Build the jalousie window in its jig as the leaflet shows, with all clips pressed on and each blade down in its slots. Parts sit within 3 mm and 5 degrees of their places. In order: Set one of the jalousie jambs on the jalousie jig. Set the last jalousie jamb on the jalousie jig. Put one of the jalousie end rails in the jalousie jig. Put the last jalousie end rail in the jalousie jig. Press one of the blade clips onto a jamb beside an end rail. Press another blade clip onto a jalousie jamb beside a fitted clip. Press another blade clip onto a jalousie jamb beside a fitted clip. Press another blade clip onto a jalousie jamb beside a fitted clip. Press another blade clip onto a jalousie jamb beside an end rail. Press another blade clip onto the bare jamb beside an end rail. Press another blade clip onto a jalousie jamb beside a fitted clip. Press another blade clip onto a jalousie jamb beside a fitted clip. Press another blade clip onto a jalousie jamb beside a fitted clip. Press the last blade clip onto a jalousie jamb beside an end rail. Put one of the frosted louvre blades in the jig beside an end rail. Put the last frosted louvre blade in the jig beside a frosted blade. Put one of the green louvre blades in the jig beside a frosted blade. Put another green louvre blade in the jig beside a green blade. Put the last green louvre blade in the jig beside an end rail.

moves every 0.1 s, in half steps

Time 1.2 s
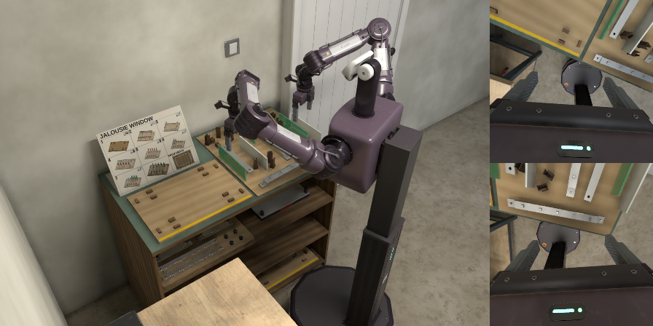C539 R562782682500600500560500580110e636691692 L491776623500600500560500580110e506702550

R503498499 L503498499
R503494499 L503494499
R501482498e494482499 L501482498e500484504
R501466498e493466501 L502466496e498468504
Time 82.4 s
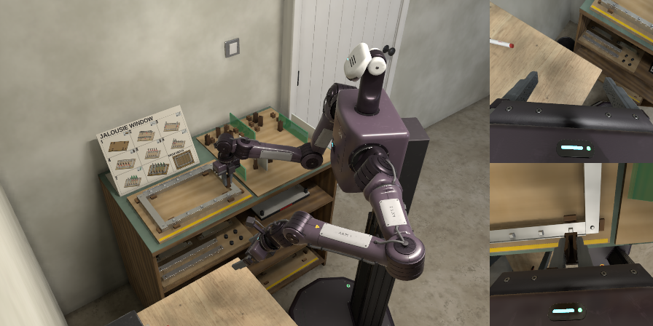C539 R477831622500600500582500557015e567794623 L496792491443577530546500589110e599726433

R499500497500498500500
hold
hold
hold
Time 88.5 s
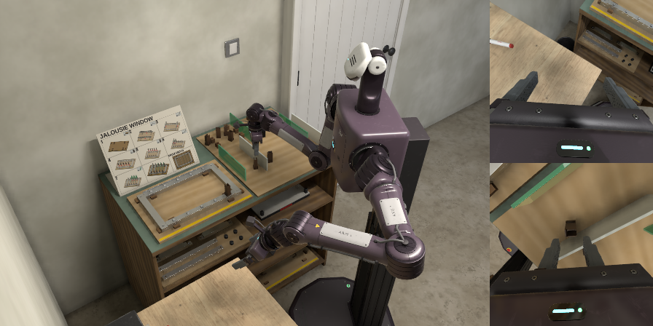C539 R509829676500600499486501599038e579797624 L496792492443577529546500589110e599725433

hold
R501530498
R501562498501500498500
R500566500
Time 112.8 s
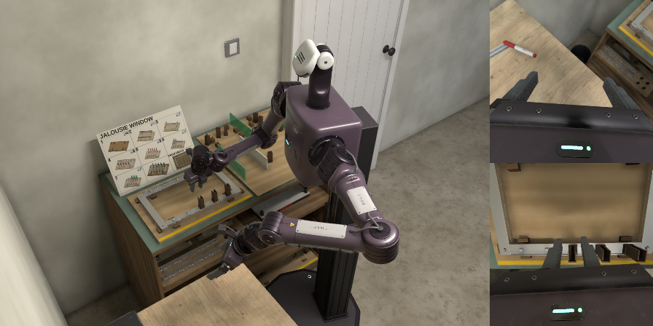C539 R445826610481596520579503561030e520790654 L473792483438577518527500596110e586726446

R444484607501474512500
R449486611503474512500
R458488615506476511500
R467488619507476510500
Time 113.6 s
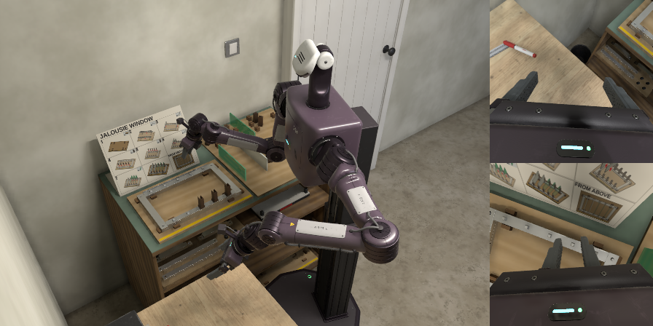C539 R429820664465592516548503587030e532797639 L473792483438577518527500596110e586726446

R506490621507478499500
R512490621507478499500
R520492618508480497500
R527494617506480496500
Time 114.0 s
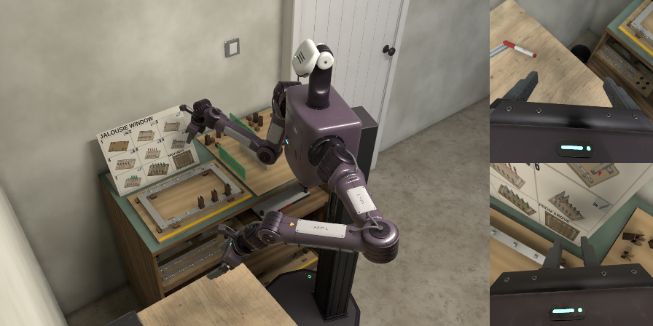C539 R433818690465592515533498594030e524796634 L473792483438577518527500596110e586726446

R534504616504480495500
R541518610501480492500
R547528608500480491500
R551534603500480491500
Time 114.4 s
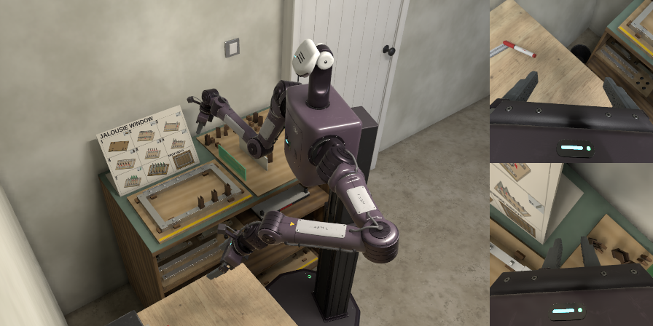C539 R442823714468594509517496598030e515793639 L473792483438577518527500596110e586726446

R557534599498482490500
R560532596497482492500
R562530588496484494500
R558526576496486494500
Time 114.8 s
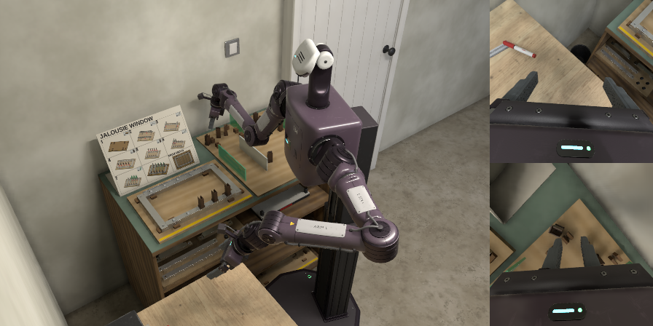C539 R453830733472596503505498600030e511788652 L473791483438577518527500596110e586726446

R546518555497488497500
R531512533499492497500
R516504514
R507498503
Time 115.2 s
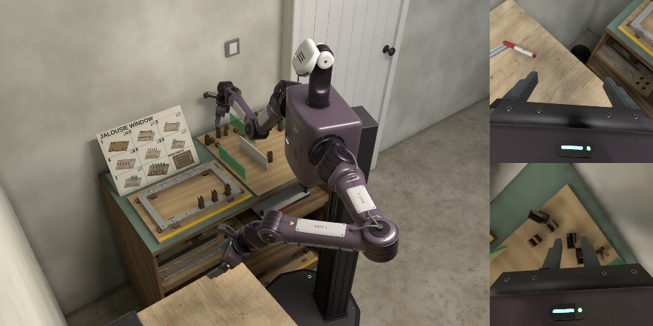C539 R460833741474597499498500600030e512785660 L473791483438577517527500596110e586725446

hold
hold
hold
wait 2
R503498497
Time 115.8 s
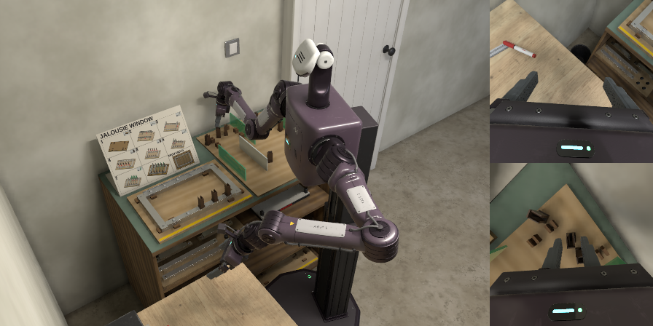C539 R460833741474597500499500600030e512785660 L473792483438577517527500596110e586726446

hold
hold
hold
R501530498
R502558496499500502500
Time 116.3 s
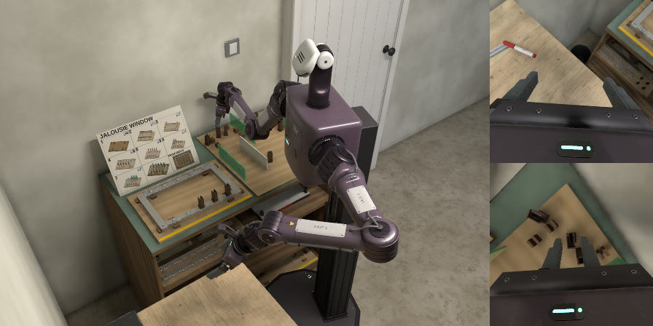C539 R460836741474597500499500600030e512785659 L473792483438577517527500596110e586725446

R503558497
R503542499
R503532499
R503524499
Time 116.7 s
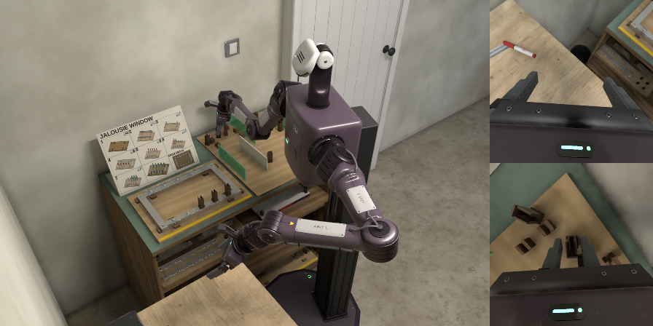C539 R460847741474596499498500600030e514785660 L473791483438577517527500596110e586726446

R503512499
hold
hold
R503498499500500500470
hold
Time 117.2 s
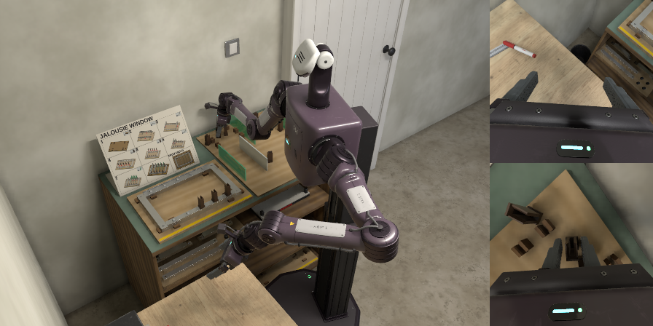C539 R461849741474596499499500600030e514785660 L473792483438577517527500596110e586726446

hold
R502498501
hold
hold
R501496498
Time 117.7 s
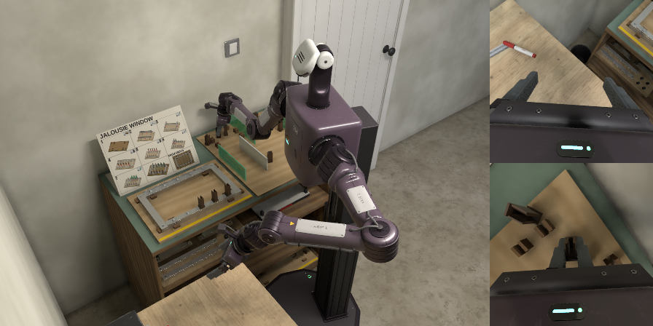C539 R461849741474596499499500600015e514785660 L473792483438577517527500596110e586726446

R501478498
R503458499
R503434499
R501420498
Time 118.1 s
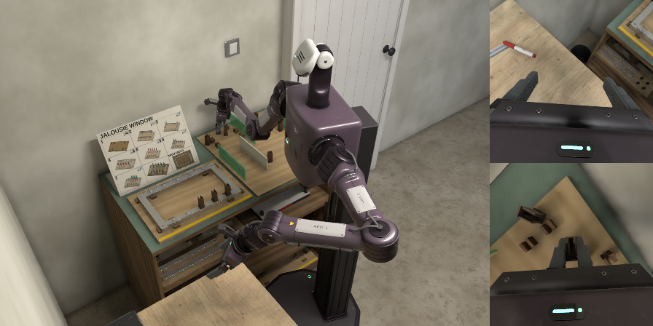C539 R461840741474596500499500600015e513786659 L473792483438577517527500596110e586726446

R501430498
R503452499
R502476501
R502492501
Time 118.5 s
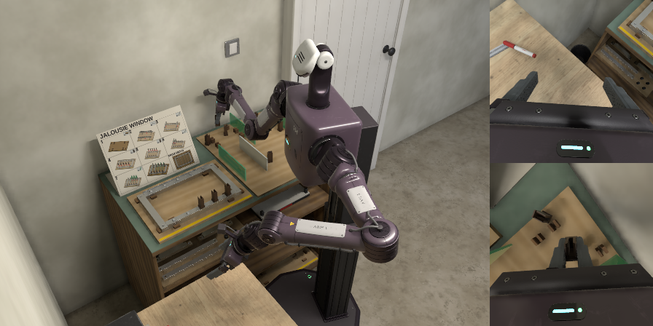C539 R460829741474596499499500600015e511785659 L473792483438577517527500596110e586726446

hold
hold
R498498479500504500500
R494498458500508500500
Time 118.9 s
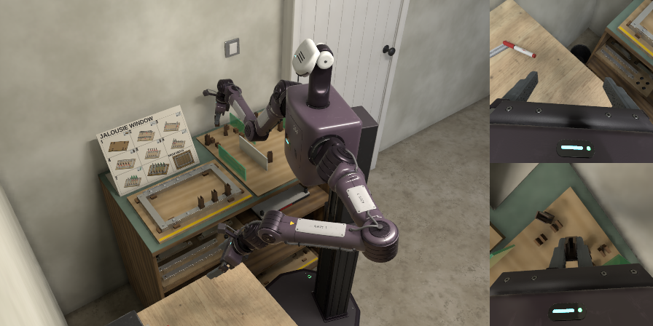C539 R460829738474597500501500600015e511785657 L473791484438577517527500596110e586726446

R489500430500514500500
R486500407500518500500
R485500391500520500500
R485498386500522500500
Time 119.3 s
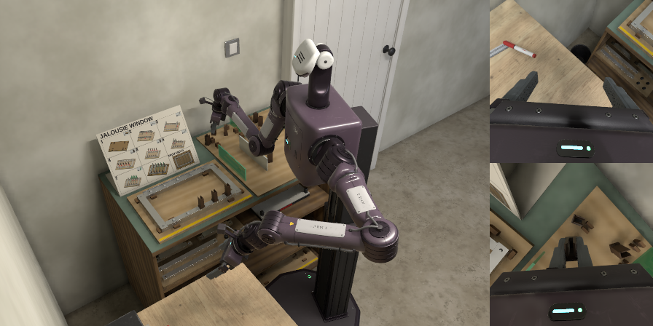C539 R456829717474597504515500599015e516793642 L473792483438577517527500596110e586725446

R483500385498522499500
R483500385497520501500
R482500387499520502500
R482502387500522500500
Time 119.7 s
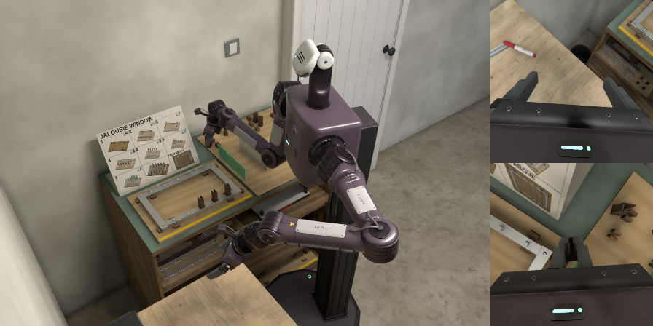C539 R452829691475596509531500595015e529797629 L473792483438577517527500596110e586726446

R483502385498522499500
R482500387497522501500
R482500387497522501500
R482500387500522500500
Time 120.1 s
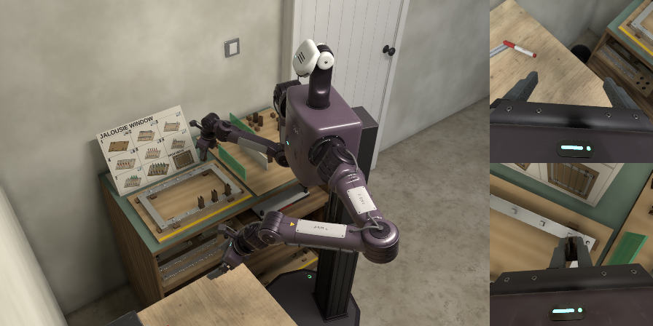C539 R447829665477596512548500588015e543798632 L473792483438577518527500596110e586726446

R482502387500520500500
R481502389498520499500e482490566
R481500389498522499500
R481500389500522500500
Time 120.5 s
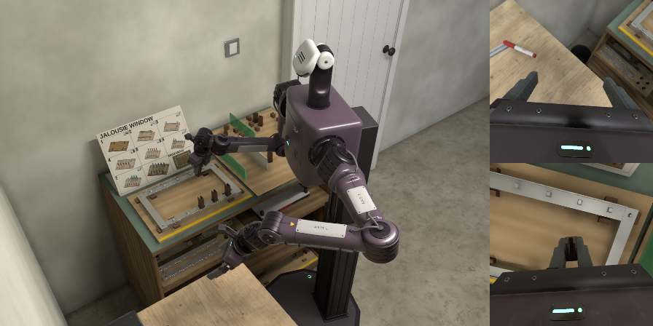C539 R443830639479596516562500579015e541796647 L473792483438577518527500596110e586725446

R483500390500522500500
R481498389500522500500
R481498389500522500500
R479498393497520501500
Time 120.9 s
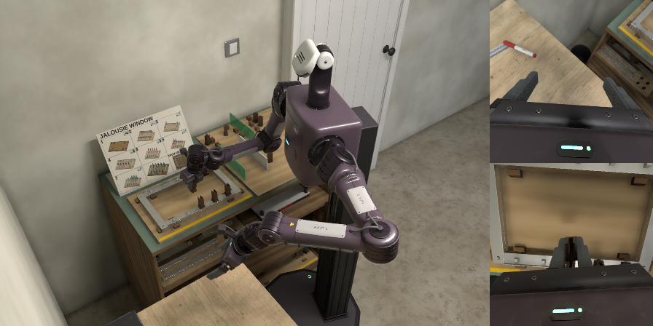C539 R440830616482596520573500568015e524793650 L473792483438577517527500596110e586726446

R480498397497520501500
R484498408500518500500
R488496433500514500500
R492496459499508502500
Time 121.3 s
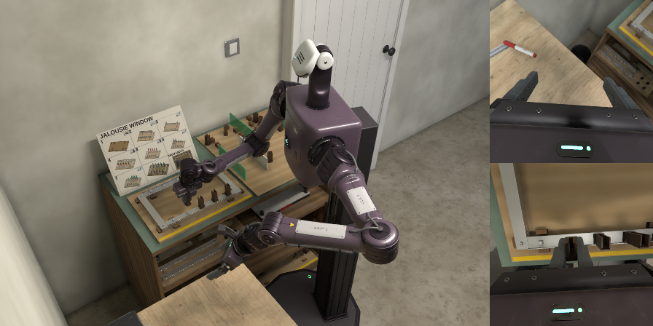C539 R435830595485596522582500557015e511791640 L473792483438577518527500596110e586726446

R496498483
hold
hold
hold
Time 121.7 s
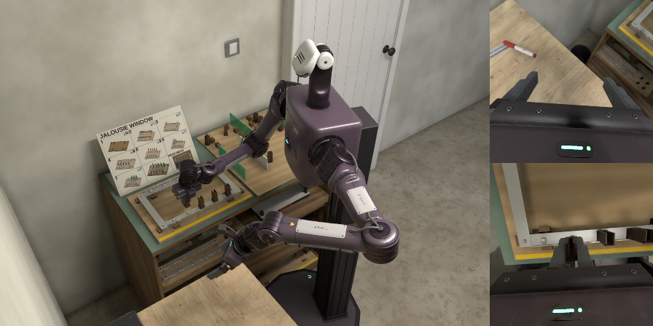C539 R435830593484596522582501557015e510790638 L473792483438577517527500596110e586726446

hold
hold
hold
R500498504
hold
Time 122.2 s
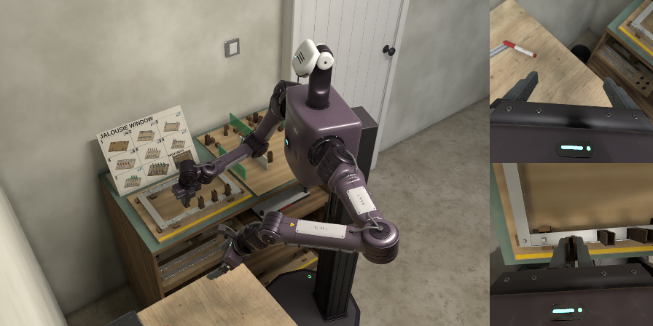C539 R435830593484596522582501557015e510790638 L473792483438577518527500596110e586726446

hold
R501500503
hold
R501510503501502498500
R503532503
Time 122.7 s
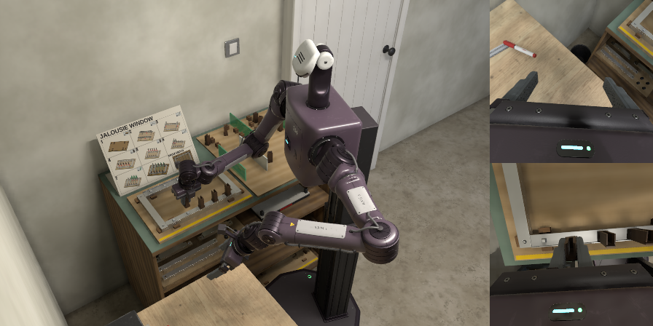C539 R435830594484596522582500557015e510791638 L473792483438577518527500596110e586726446

R503542503498502499500
R503538503
R501526503
R503520503
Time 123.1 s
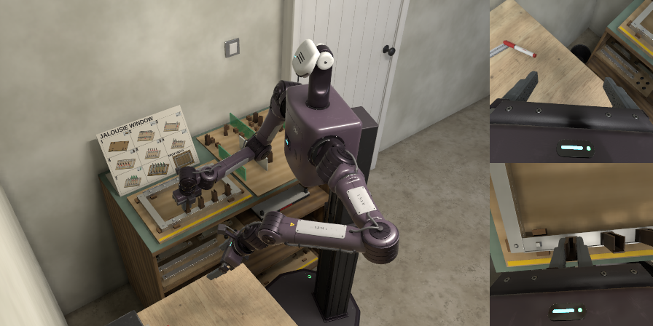C539 R435839594486597522583500556015e513792635 L473792483438577518527500596110e586726446

R503514503
R501514503
R501514503
R502512501
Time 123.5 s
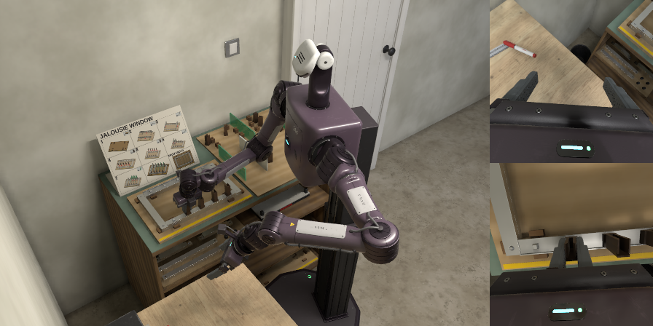C539 R435842594486597522583500556015e514793634 L473792483438577518527500596110e586726446

R501512503
hold
hold
hold
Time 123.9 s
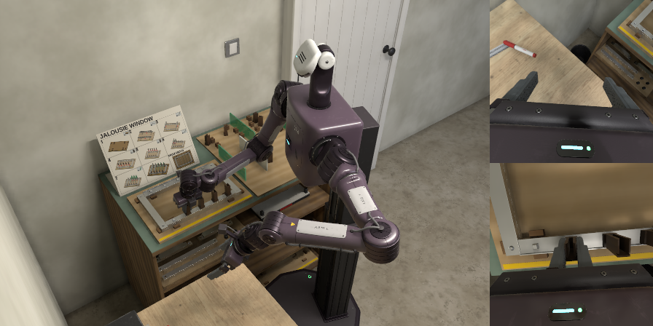C539 R435842594485596522583500556015e513793634 L474792483438576518527500596110e586725446

R501508503
R501506503
R501502503
R501500503
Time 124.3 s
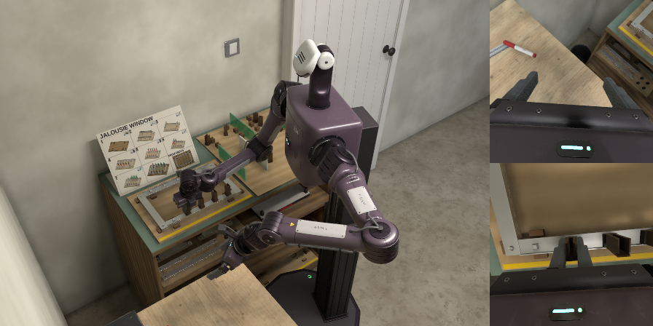C539 R435842594485596522583500556015e513793634 L473792483438577518527500596110e586725446

hold
R501498503
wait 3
R501500503
R501504503500500500515
hold
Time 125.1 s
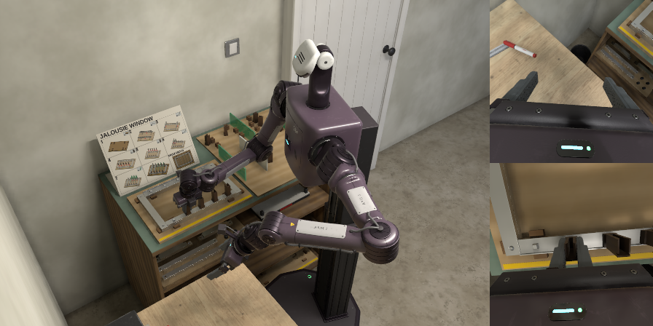C539 R435842594485596522583500556015e514793634 L473792483438576518527500596110e586726446

hold
hold
hold
hold
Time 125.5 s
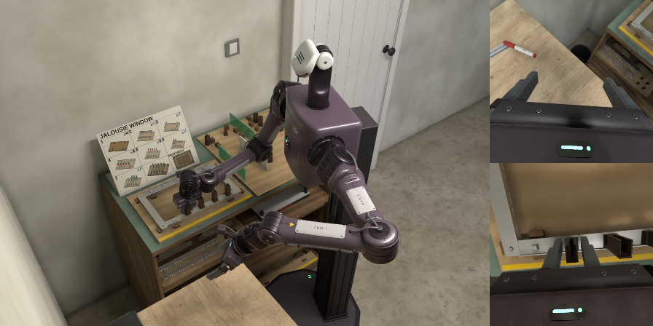C539 R435843594486597522583500556030e514793634 L473792483438577518527500596110e586726446

hold
hold
hold
hold
R503498503
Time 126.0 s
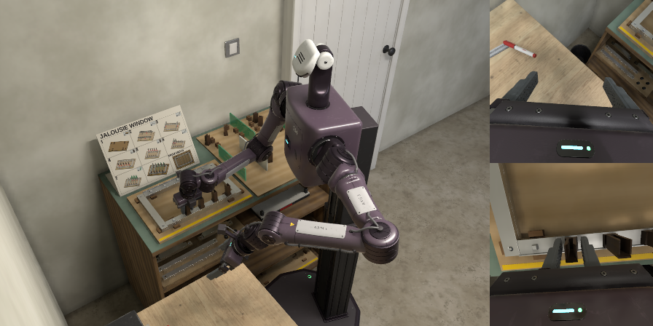C539 R435843594486597522583500556030e514793634 L473792483438577518527500596110e586726446

hold
hold
R502500501
R502488501
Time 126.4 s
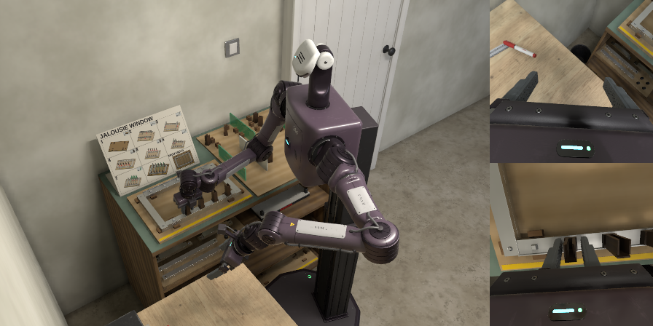C539 R435843594486597522583500556030e514793634 L473792483438577518527500596110e586726446

R502468501
R499442513498500504500
R497420527498502510500
R492430558496506520500
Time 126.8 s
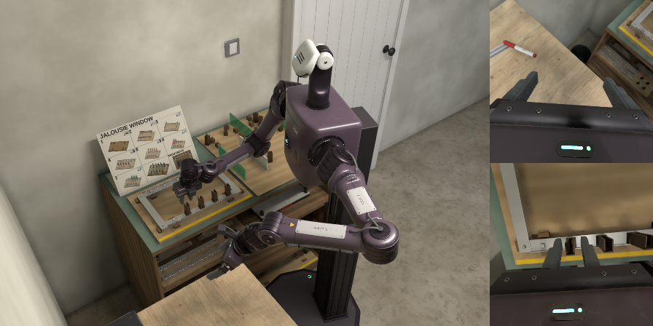C539 R434829598480596521583506555030e512791640 L473792483438577518527500596110e586726446

R484468596493508532500
R485496623496510533500
R493504630501512522500
R497504630504512511500
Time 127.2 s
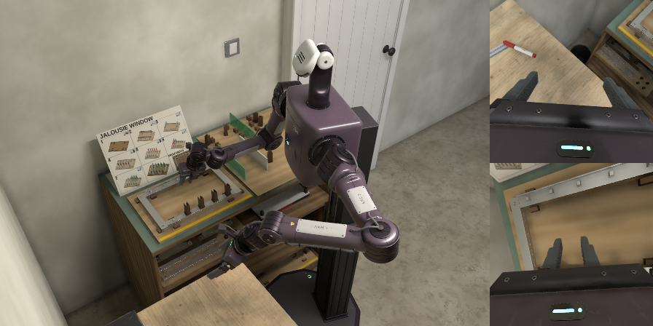C539 R432827624463591521585523548030e526792653 L474791483438576518527500596110e586726446

R503506628505512502500
R507506628506512501500
R512506627507512499500
R517506630505512498500
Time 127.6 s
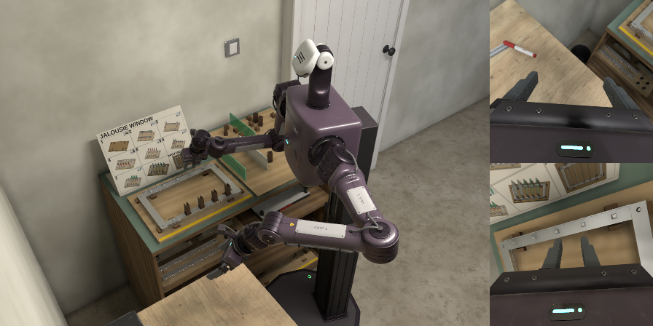C539 R433828652466590528589521541030e536794653 L473792483438577518527500596110e586726446

R522506630505512498500
R525506627505512498500
R528506626504512500500
R532506626505512498500
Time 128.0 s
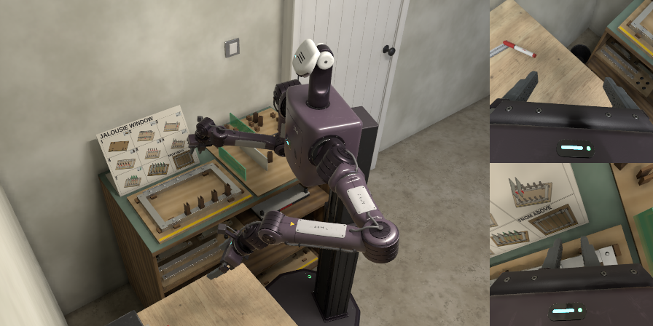C539 R439829680469589534592519534030e541796647 L473792483438577518527500596110e586726446

R535506625505512498500
R537504624505512498500
R544504620505512498500
R548504619505512498500
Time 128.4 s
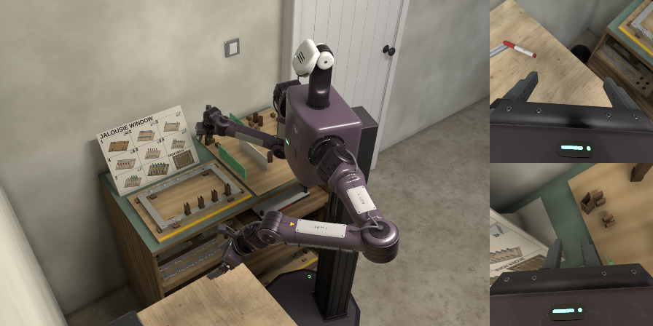C539 R448830707474588539595516526030e540797644 L473792483438577518527500596110e586726446

R551504618503512497500
R554504616502510495500
R558504613498510490500
R563506606489512484500
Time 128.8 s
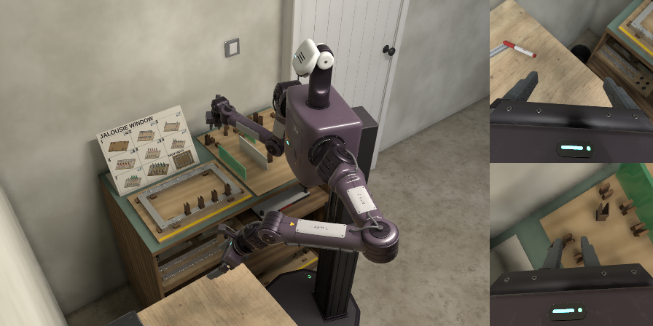C539 R460832732483590540598511518030e534796647 L473792483438577518527500596110e586726446

R563506595480510480500
R554506576478508481500
R540504553482506486500
R525502528489504491500
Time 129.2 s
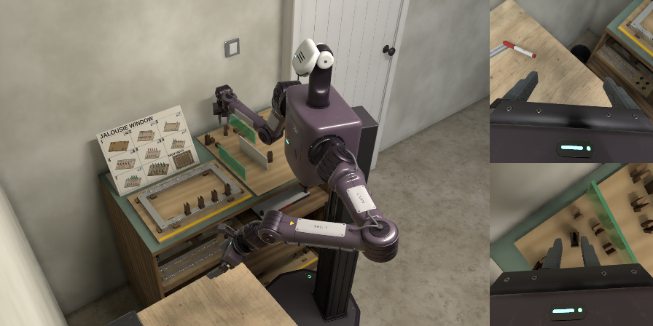C539 R470833747496596527599500512030e526790660 L473791484438577517527500596110e586725446

hold
hold
hold
R503498499
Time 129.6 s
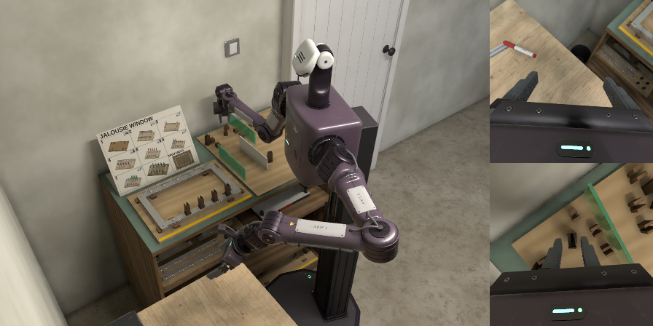C539 R471833748497597526599500511030e526789662 L473792483438577517527500596110e586725446

hold
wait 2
R503498497
hold
hold
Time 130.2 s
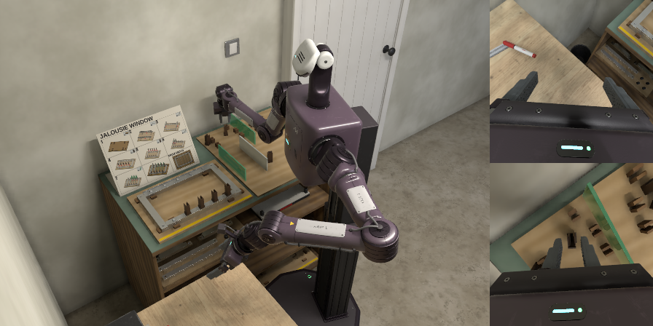C539 R471833748497597526599500511030e526789661 L473792483438577517527500596110e586725446

hold
R503530499
R501558498499500502500
R501558498
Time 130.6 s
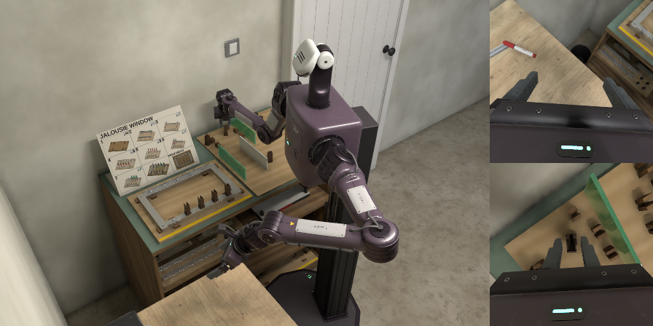C539 R471841747497597525599500511030e525789660 L473792483438577517527500596110e586725446

R502542501
R503534499
R503526499
R503512499
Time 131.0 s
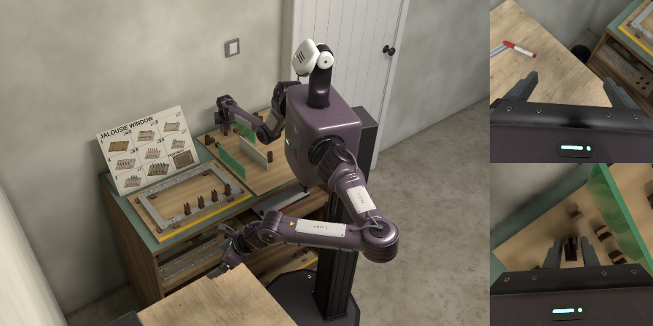C539 R471848747497597525599500511030e524789660 L473792483438577517527500596110e586725446

hold
hold
R503498499500500500470
hold
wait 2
